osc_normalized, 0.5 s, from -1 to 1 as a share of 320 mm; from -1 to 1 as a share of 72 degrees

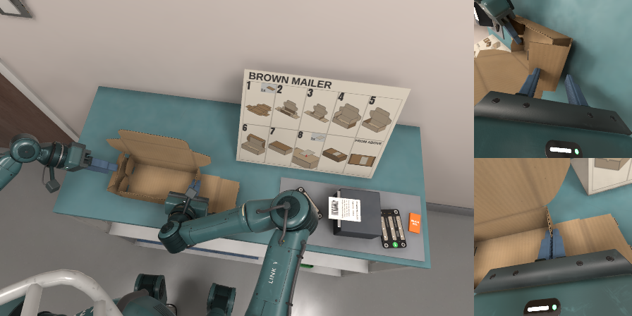R 462 -34 32, 83 -3 -56, -4 -100 -1, 2. L 461 215 78, 10 -71 -70, 5 70 -71, 50. Base. Camera 194 -191 938, 38 5 -93, 14 -99 0

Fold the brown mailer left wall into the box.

[0.001, 0.000, -0.001, -0.004, 0.003, 0.002, 1.00, -0.008, -0.127, -0.039, 0.182, -0.011, 0.001, 0.15, 0.000, 0.000, 0.000]
